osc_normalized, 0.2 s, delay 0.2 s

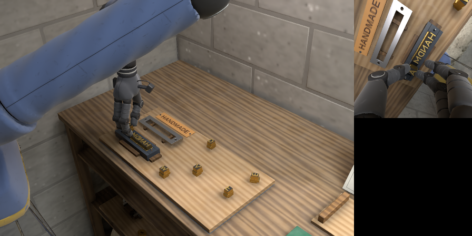R 517 36 88, -7 -2 -100, -76 -64 7, 23, tips 0 -18 177, 15 38 178, -15 17 179. Camera 226 -997 829, 33 75 -57, 90 -44 -6

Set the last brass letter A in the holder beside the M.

[0.013, -0.025, -0.035, 0.010, -0.010, 0.041, 0.90, 0.000, 0.000, 0.000, 0.000, 0.000, 0.000, 0.000, 0.000, 0.000]
